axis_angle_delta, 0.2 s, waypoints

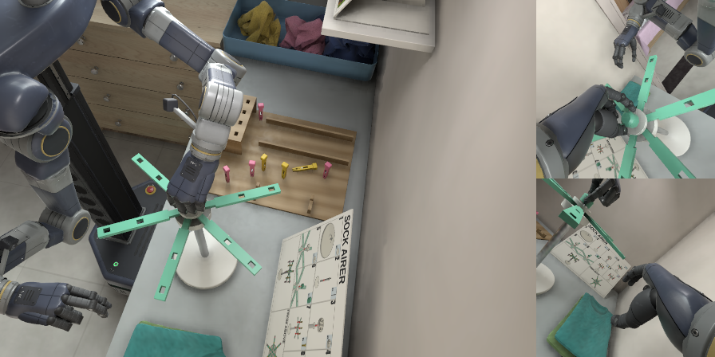R 255 -476 1048, 59 -2 -81, 79 21 57, 70, tips 15 4 125, 24 89 126, 6 89 125, -10 40 66, -21 39 60. L 388 -228 1132, 0 -1 -100, 31 95 -1, 7, tips -3 -31 124, 32 -61 126, 7 -45 70, -10 -41 63, -22 -40 56. Base. Camera 623 -575 1893, -10 50 -86, 97 25 3

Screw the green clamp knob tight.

right position: 0.0 0.0 0.0; gripper: 7.1; thumb: 0.0 0.0 0.0; index: 0.0 0.0 0.0; middle: 0.0 0.0 0.0; ring: 0.0 0.0 0.0; little: 0.0 0.0 0.0
left position: 0.0 0.0 0.0; rotation: 0.72 -0.26 -0.65 0.1; gripper: 1.5; thumb: 0.4 0.7 -0.1; index: -0.3 -0.6 -0.1; middle: 0.0 0.0 -0.1; ring: 0.0 0.0 0.0; little: 0.0 0.0 0.0
base: 0.0 0.0 0.0
